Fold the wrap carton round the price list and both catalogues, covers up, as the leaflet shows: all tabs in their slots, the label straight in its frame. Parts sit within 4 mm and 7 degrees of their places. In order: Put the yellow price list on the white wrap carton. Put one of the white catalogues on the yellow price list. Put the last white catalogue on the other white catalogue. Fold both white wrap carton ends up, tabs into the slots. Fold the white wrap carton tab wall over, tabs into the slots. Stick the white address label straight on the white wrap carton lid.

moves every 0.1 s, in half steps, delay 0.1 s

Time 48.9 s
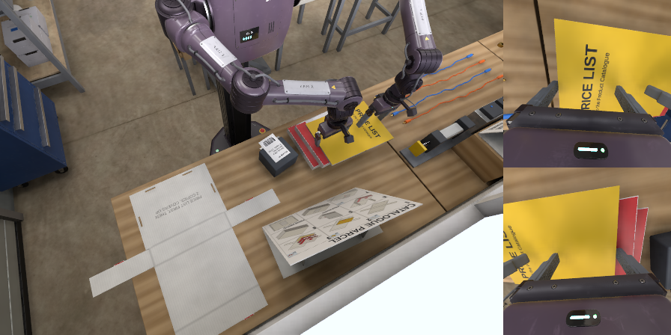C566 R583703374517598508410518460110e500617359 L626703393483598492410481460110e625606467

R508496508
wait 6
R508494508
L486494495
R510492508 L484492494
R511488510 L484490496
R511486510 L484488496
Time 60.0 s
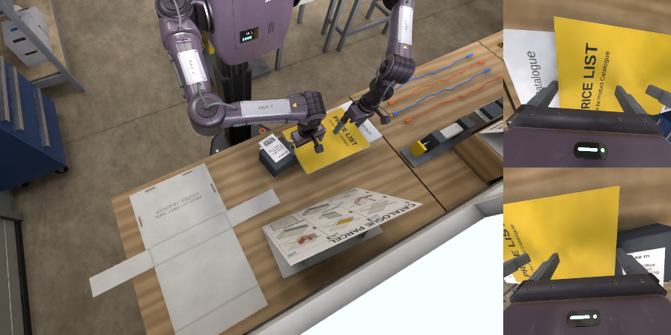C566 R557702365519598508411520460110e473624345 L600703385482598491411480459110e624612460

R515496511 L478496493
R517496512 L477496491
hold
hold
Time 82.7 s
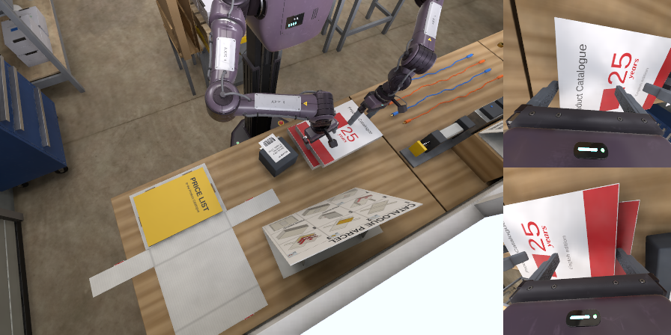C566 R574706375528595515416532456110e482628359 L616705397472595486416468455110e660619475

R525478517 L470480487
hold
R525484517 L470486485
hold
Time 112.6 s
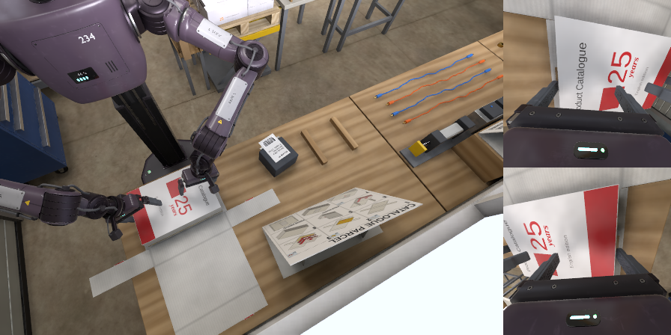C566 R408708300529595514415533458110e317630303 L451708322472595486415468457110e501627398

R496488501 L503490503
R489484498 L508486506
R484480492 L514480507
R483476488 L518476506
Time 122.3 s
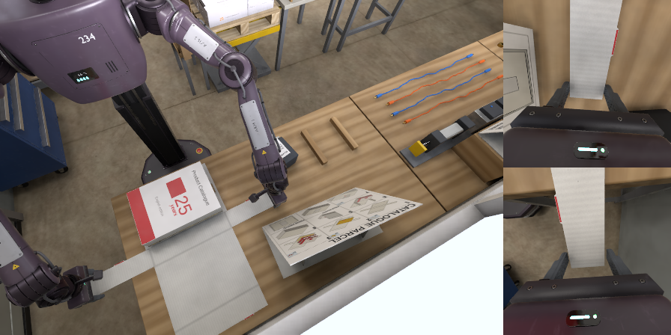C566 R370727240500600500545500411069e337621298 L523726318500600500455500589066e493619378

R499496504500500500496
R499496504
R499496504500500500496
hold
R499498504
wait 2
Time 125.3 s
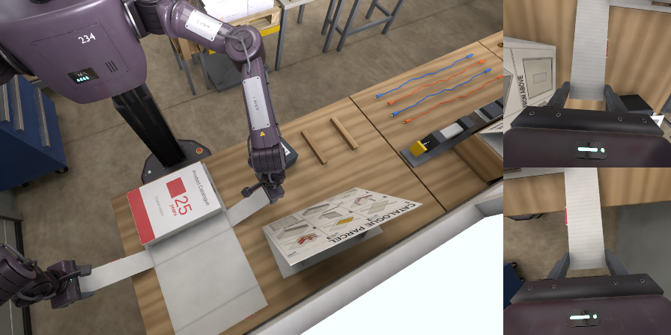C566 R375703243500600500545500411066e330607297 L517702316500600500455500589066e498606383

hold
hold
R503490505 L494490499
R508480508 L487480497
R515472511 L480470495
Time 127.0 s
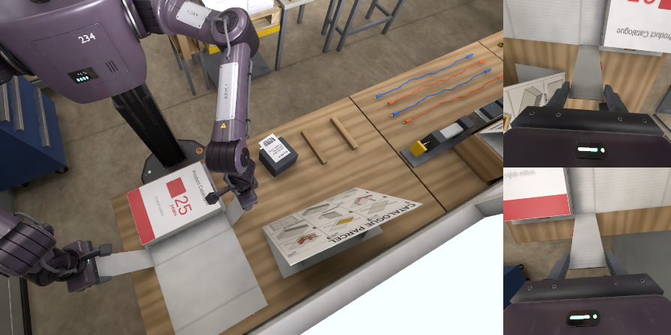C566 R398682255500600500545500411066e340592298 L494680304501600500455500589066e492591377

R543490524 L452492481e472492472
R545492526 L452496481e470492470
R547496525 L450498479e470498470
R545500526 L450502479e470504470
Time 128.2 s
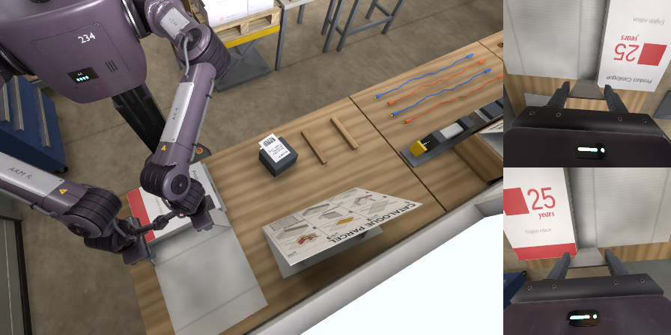C566 R427682269500600500545500411066e363591304 L465680289500600500455501589066e476591361

hold
R496506501
hold
R499498502 L499498502500500500500
hold
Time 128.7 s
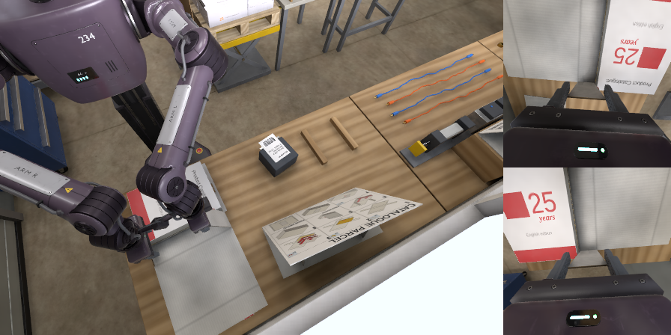C566 R428682270500600500545500411066e364592304 L464681288500600499455501589066e474591360

hold
L501498504
R497498503 L499498504
hold
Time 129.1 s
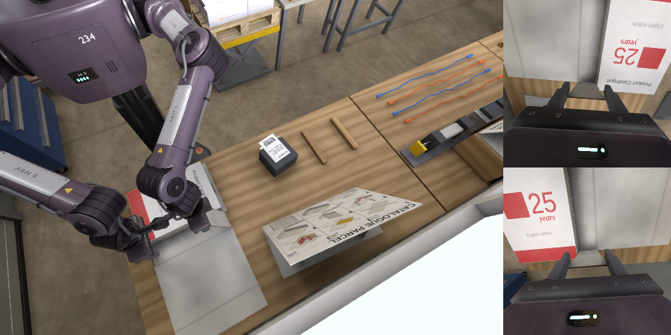C566 R428682270500600500545500411066e364592304 L464681288500600499455501589066e475591360

L497498503
hold
R499498504500500500518 L497498503500500500518
hold
L499498504
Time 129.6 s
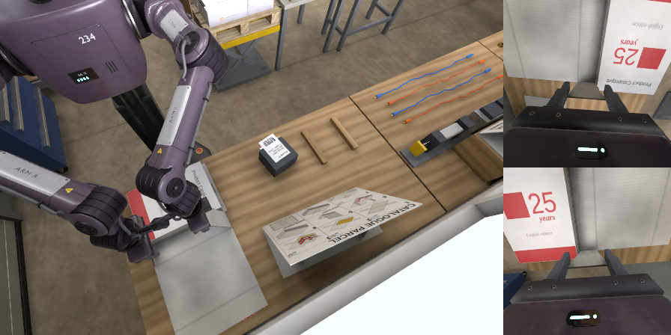C566 R428682270500600500545500411066e364592304 L464681288500600500455500589066e474591360

R497498503
hold
hold
hold
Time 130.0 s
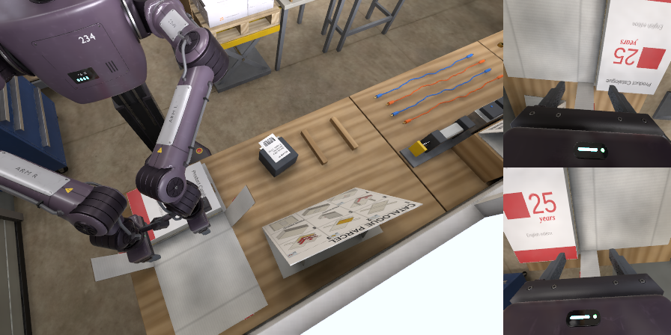C566 R428682270500600500545500411084e364592304 L464681288500600500455500589084e475591360

hold
hold
hold
hold
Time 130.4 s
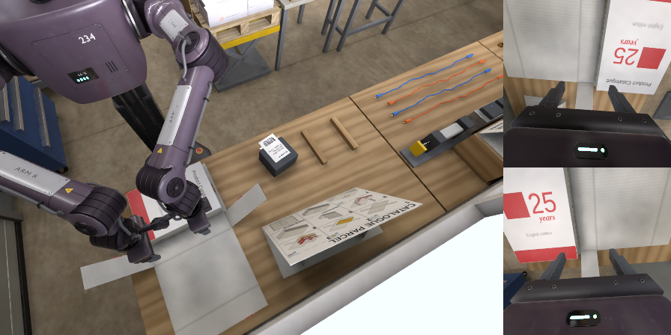C566 R428682270500600500545500411084e364592304 L464681288500600500455500589084e475591360

R497500503
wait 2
L501498504
R487502497502506500500 L508502508500492502500
R477504491504514499500 L519506512501484504500
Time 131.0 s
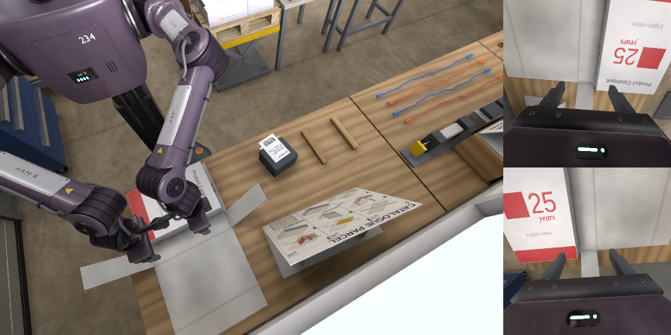C566 R428682270500600500545500411084e364592304 L464681288500600500455500589084e475591360

R472502486506524499500 L529506516501478506500e509510504
R468498485508530498497 L531502517502472508497e510498508
R463496484507530496500 L533498519502470510500
R463496482507530496500 L534496521502468510500
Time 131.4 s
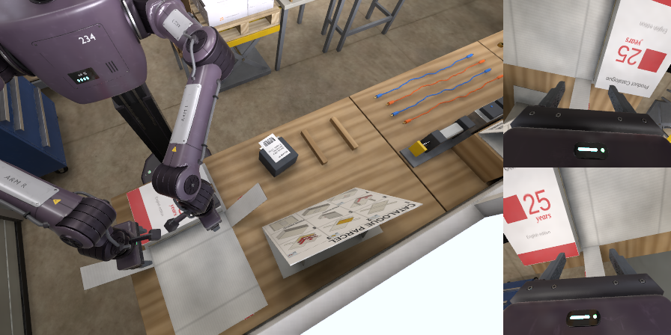C566 R423683267501600505530504405084e360594302 L470682291496600500441497581084e478592363

R465496484508530498500e486504495 L533496519504468507500
R465496484508532498500e489500497 L533498517504470507500
R465496482508532498500e484500496 L533498519502470508500
R465496482508530498497e486504495 L533498519502468508497e511502510
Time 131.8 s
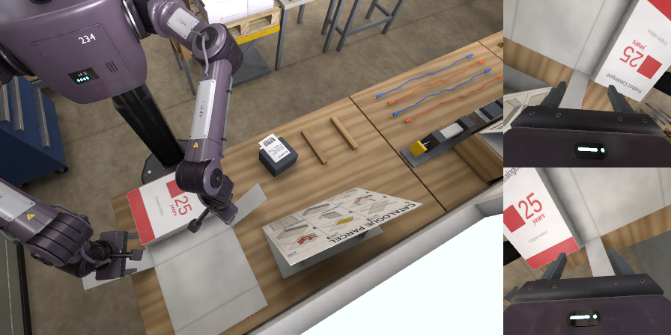C566 R415682262506599510506509401081e353594300 L478681294489599501424491564081e483593366

R465496484507530496500e484508496 L533498519502468510500e505500505
R465498484509532496500 L533496519502470510500
R465498484510532498500 L535496518504470507500
R465496484508530498500 L535498516504470507500
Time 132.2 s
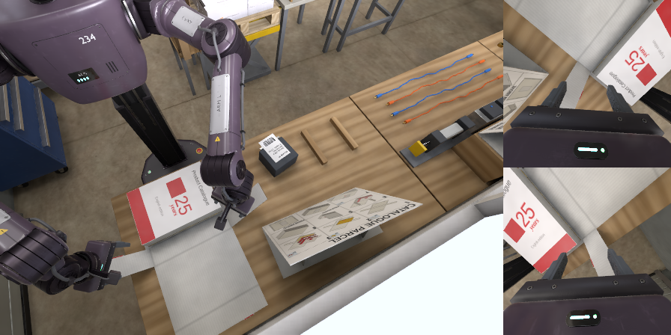C566 R407682257512598515479517404078e346595298 L487681298481598499410483541078e488594371

R467496483508530498500 L533498517502468508500
R467498483508532498497e489506497 L533498517502468508497
R465498484507532496500 L533496519502470508500
R465496482507530496500 L533496519502470508500
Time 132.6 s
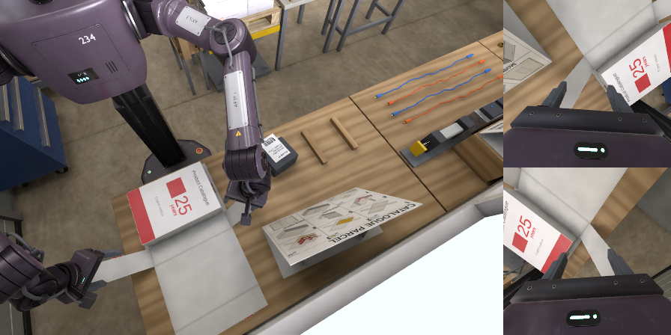C566 R401681253516597517460522411078e342596298 L494681300476597497405478520078e491595374

R465498484508530498500 L533498517504468507496
R467496483508530498500e494502499 L533498517504468509500e500504498
R467496483509532496500e490498500 L532496515502468510500
R467496483507532496497e492508502 L533496517502470508500
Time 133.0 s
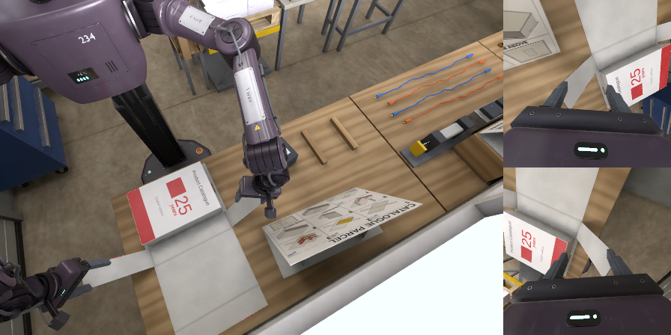C566 R394681248522596518441528425075e336597297 L502681303471596493404471496074e494597377

R467496483508530498500 L531498519502470508500
R465496482508530498500 L531498519502468508497e501504506
R467496481507532496500 L533498517504468507500e502504500
R467502483507530496496 L532502515502472508496
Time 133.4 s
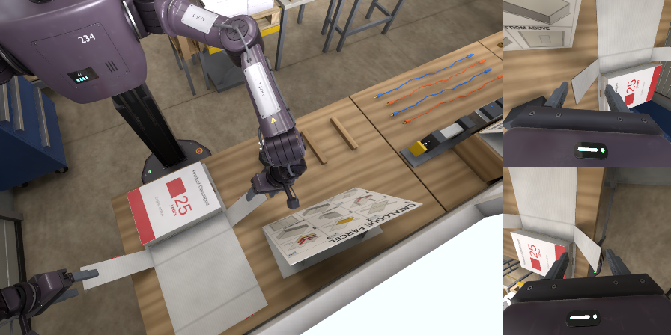C566 R387680243529594518425534443072e332597297 L510680306468594487410465473071e497597381

R480526493507520496500 L517524510500480508500
R494546501507510494496 L502546501498488509496
R503552505504504493500 L494554499498496507500
R506540507501502494496 L492542500497500505496
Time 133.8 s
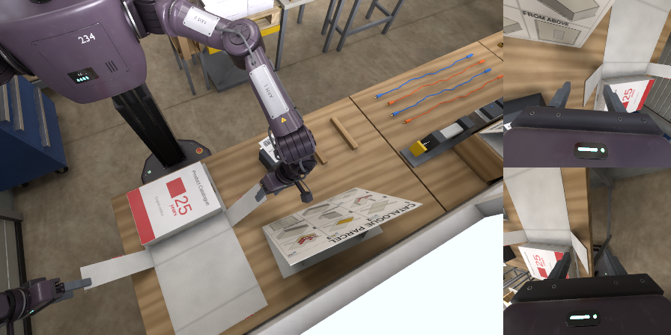C566 R382686240535592518418540458064e330603297 L515685307464592482418460458063e497602381

R504522507 L493520504
R498504507500500500496 L493502506498500500496
hold
R499498506500500500496 L498500507500500500496
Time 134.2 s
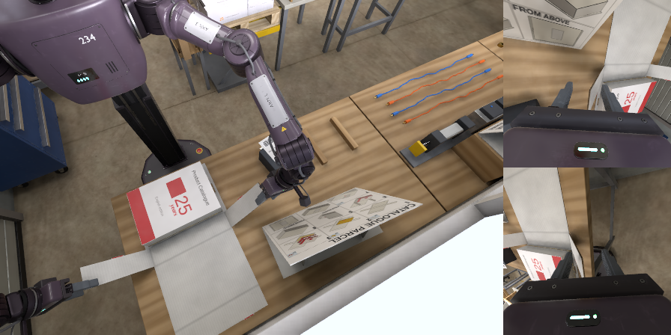C566 R384692240538591519419542459056e330607297 L514691306462590481419457459055e497606381

L497500505
R501498506500500500496 L495498503500500500496
R512486514499500502500 L482486500503500495500
R522474521498500507496 L470474497504500491496
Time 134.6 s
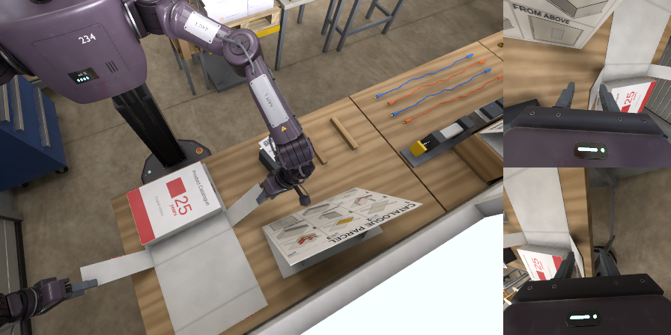C566 R384691241538591519419542459048e330607297 L514691307462590481419457459047e497606381

R527468524495500512500 L465468492505500488500
R530470523491500515496 L463470491507500486496
R537472524492500516500 L459472485508500484500
R539472523492500516496 L456474482508500484496
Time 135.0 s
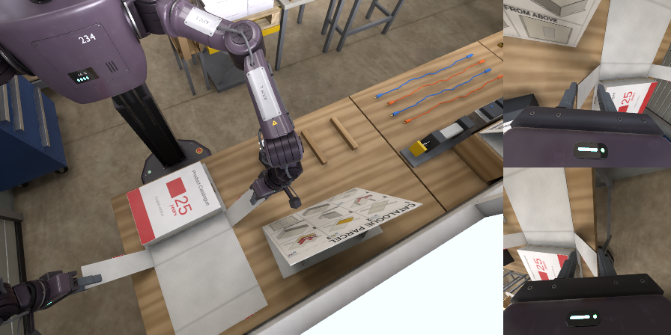C566 R390685244530594515416534457040e330603297 L507685304470594485416466458039e498602383

R543474524492498516500e546468501 L454474478509500485500
R544476526494500516496e555466505 L453478483509500485496e467472459
R544478528494500516500e561476506 L452480481508500484500e463470460
R544482528492500516496e564480509 L452482481508500484496e456470455
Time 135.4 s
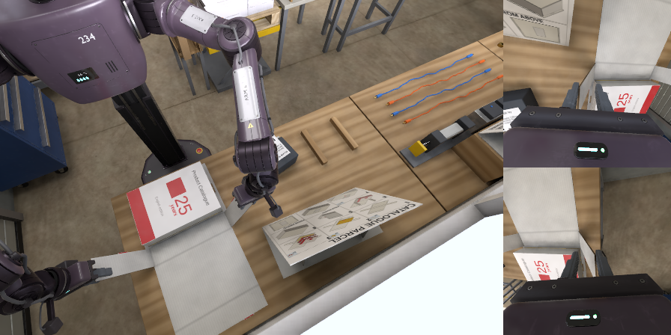C566 R400680249518598509413520456032e337596297 L498680299482598491413480456031e494596378

R542488527491500515500e567480512 L453486483508500484500
R539492523491500515496 L457490484506500484496
R532494521493500512500 L462494487505500488500
R527496518496500509496 L468496487504500491496
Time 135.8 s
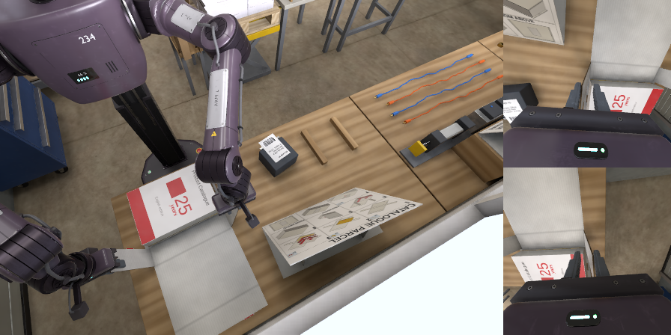C566 R410677254506600503411507455024e349591299 L488677294494600497411494455023e486591370

R520498514498500507500 L477498491504500493500
R513498511497500505496e534496512 L483500496503500495496
R504498509 L490500500e480496484
R499498506500500500497 Le487500489
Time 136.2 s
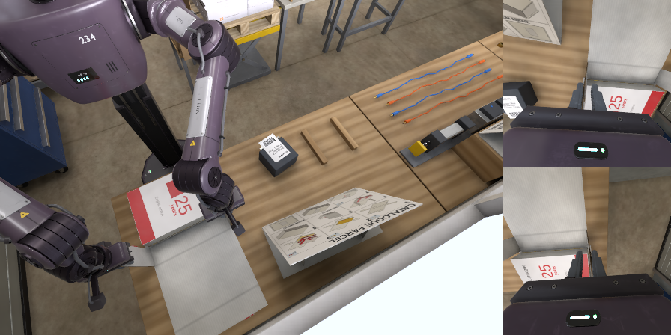C566 R415677257500600500411500455016e356590302 L483677292500600500411500455015e481590365

hold
hold
R494500501 L502498501
R492498500498500500496 L506496501500500500496
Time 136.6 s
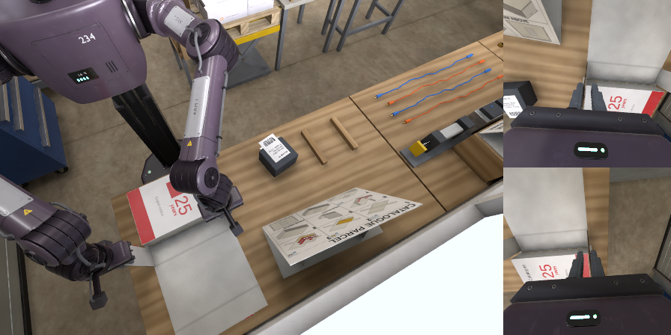C566 R415677257500600500411500455013e357590302 L482677292500600500411500455015e480590365

R492498502
R495498503500500500497 L499498504498502500496
R497498503
R499498502500500500497 L499498504500500500500
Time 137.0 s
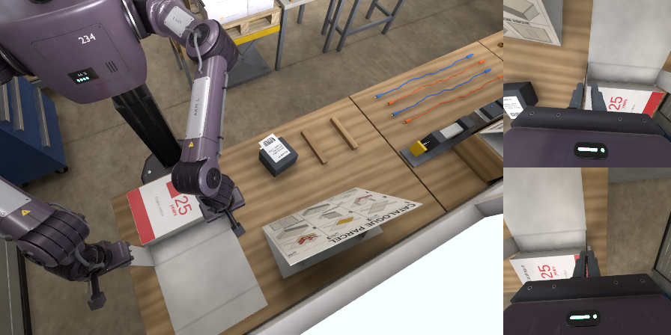C566 R414677257500600500411500455003e356590302 L483677291500600500411500455015e480590365

L499498504500498500497
R497498503
R497498503500500500505 L497500505500500500497
hold
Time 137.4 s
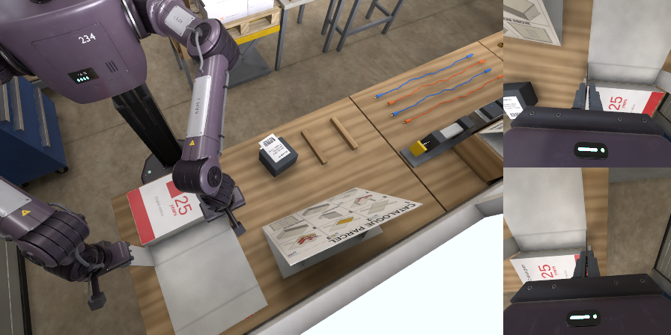C566 R414677257500600500411500455002e356590302 L483677291500600499411500455007e480590365

hold
hold
hold
L499500504500500500505
hold
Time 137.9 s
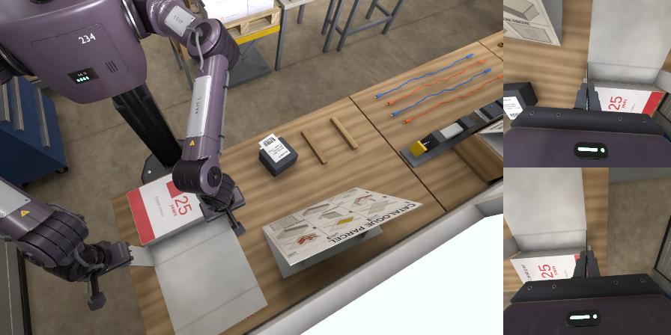C566 R414677257501600500411501455002e356590302 L483677291500600499411499455003e481590365

hold
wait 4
R494496510 L494496510
R492494516 L492494516
R487492522 L489494523
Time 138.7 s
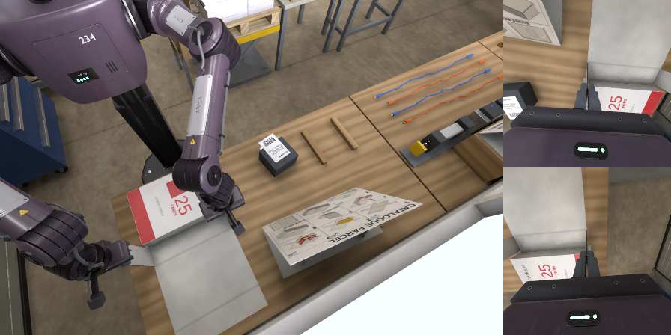C566 R414677257501600500411500455003e355589301 L483677292500600499411499455003e481589366

R484492529500500502500 L487492530
R482492535 L484492535
R479492540500500502505e479486499 L481492540e510486514
R475494541e478480501 L479494542e505476513
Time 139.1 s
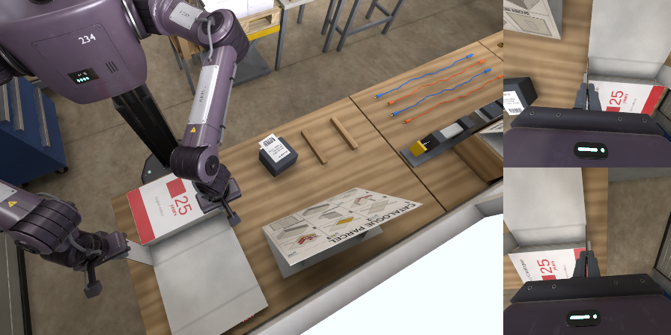C566 R411675263501600499411500455003e349588300 L480675298500600499411499455003e486588370

R475496541e480486501 L479496542502500500505
R477498541 L479498542
R479500540 L479500540
R479504540 L481502542
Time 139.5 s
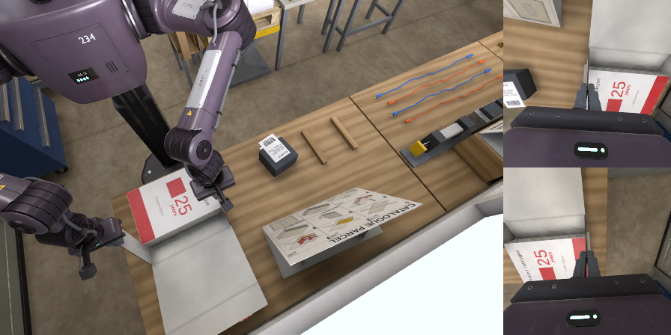C566 R407675271501600499411500455003e341584300 L476675306500600498411499455003e490584377

R477504541 L481504542
R477506541 L479506542
R479508540 L479508540
R478510538 L481508540
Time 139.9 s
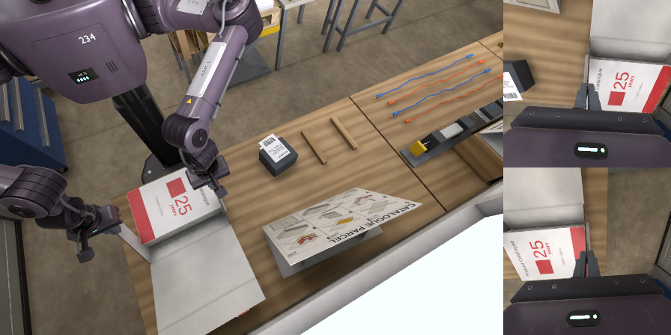C566 R403676280501600499411500455003e334584300 L472676314500600499411499455003e494584382

R478512536 L481510540
R481510531e492500500 L483508533e503500505
R487508524 L488508526
R491504515 L493504514
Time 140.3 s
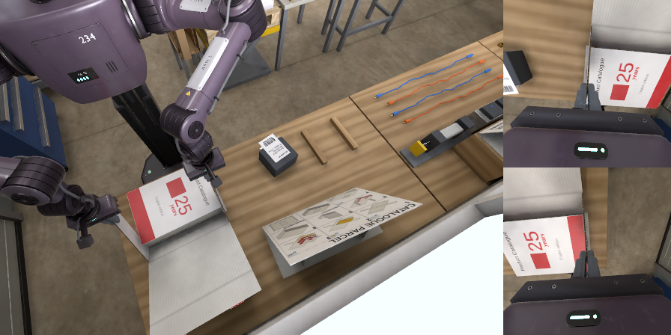C566 R399678287500600499411500454003e330585299 L468678321500600499411499455003e497585386

L496500507
hold
hold
R495504512 L495502512
R489508521 L489508521
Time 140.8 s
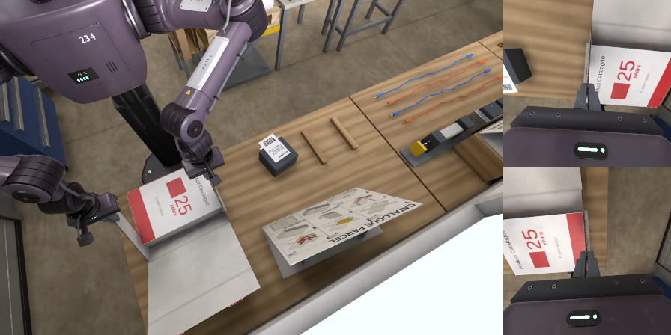C566 R398679287500600499411500454003e329585299 L468678322500600499411499455003e497585387

R485514530 L484514529
R482518535 L481518533
R480522538 L480522536
R478524538 L480524538
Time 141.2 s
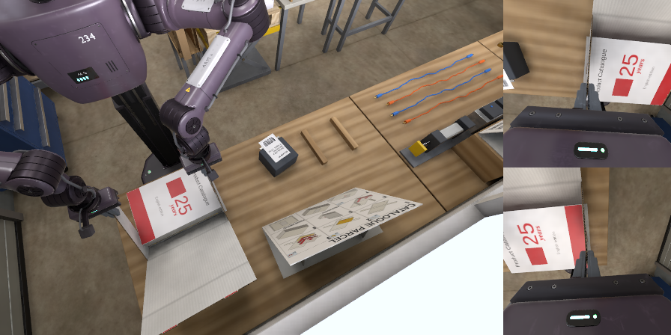C566 R396681293500600499411500454003e326586299 L465681328500600499411499455003e499587389

R478528538 L481528540
R480532538e501512498 L480530538
R482534535 L482532535e502508500
R483536533 L483534533e501510498
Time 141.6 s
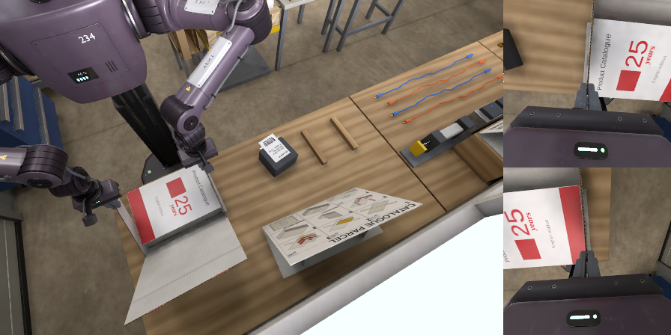C566 R392688301500600499411500454003e324589299 L461688336500600499411500455003e501590391

R483536531 L483534531
R484538529 L484536529
R486538526 L486536526
R489534521 L487534524
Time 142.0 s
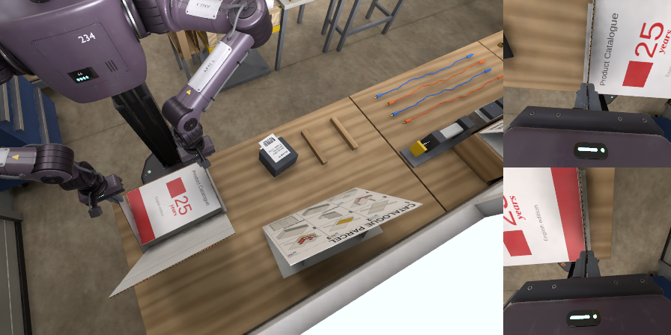C566 R388696308500600499411500454003e323594298 L457696342500600499411500455003e502593391

R490532519 L489530521e501530498
R492528516e497536497 L490528517e505538503
R493524514 L491524515e502530500
R493522512 L493522514e499516496
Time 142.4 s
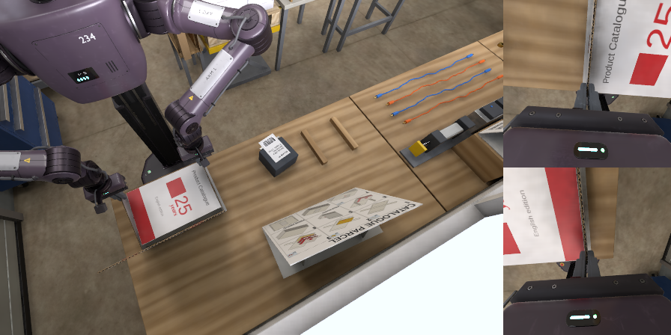C566 R387703312500600499411500454003e323600297 L455703346500600499411500455003e502600392

R495520512 L495520512
R496516509 L496516509502500501500
L497508505
hold
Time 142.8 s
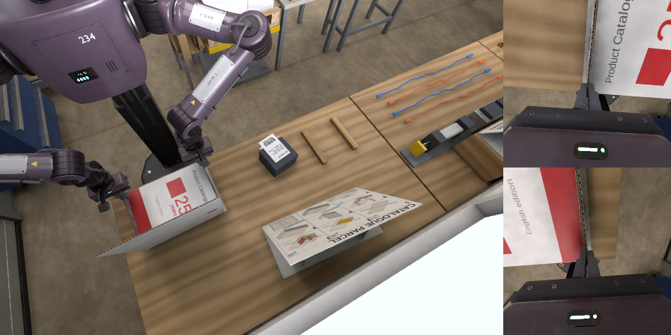C566 R386708314500600499411500454003e323603297 L454707348500600499411500455003e503603391

R499500502
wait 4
R500500500 L500500500
hold
hold
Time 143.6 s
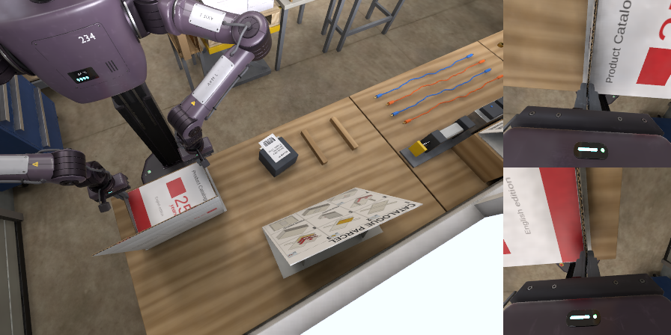C566 R386708314500600499411500454003e324603297 L454708348500600500411500455003e502603391

L500500500500500500540
L500500500500500500540
L500500500500500500540
L500500500500500500540
L500500500500500500540
L498500500500500500540
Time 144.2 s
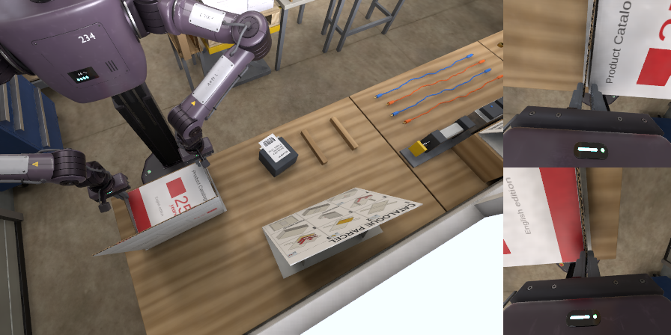C566 R386708314500600499411500454003e324603297 L454708348500600500411500455022e502603391

L497500503500500500540
L499500502500500500538
hold
hold
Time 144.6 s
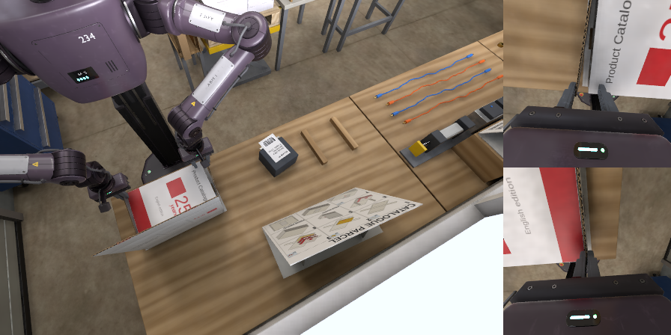C566 R386708314500600500411500454003e324603297 L454708348500600500411500455045e502603391

hold
hold
hold
hold
L498498500499502502500
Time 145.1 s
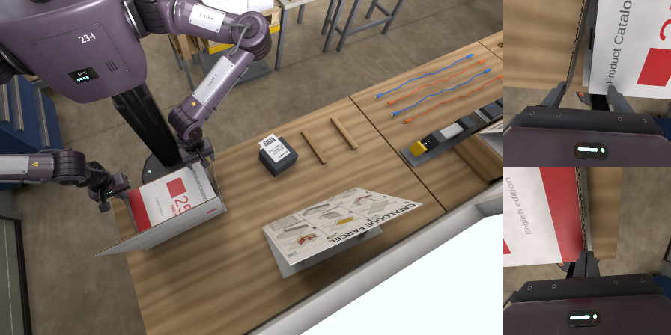C566 R386708314500600500411500454003e324603297 L454708348500600500411500455081e502603391

L498496500499506504500
L500496498498512507500
L499496496494518510500
L499496496493522512500
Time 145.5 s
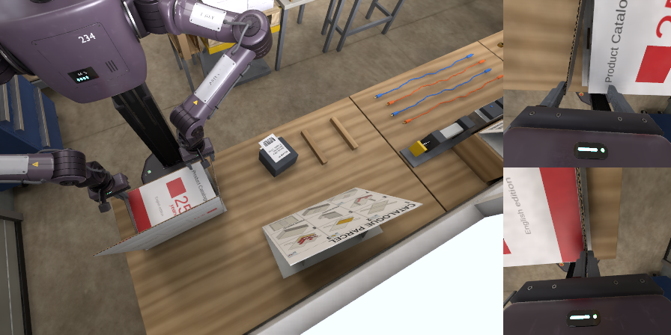C566 R386708314500600500411500454003e324603297 L454708348497600499409496460081e503603393

L499494496493526514500
L499494496496528516500
L501494496496530517500
L501494498496530517500e507494519
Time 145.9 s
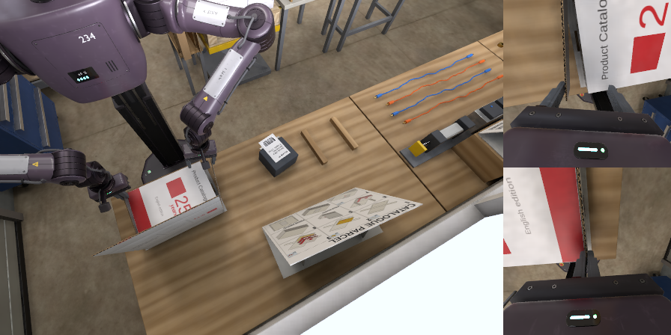C566 R386708314500600500411500454003e324603297 L454707347485599496404485478081e506603400

L501494498496528517500
L503494495496528517500
L503494497498530517500
L503496497498530515500
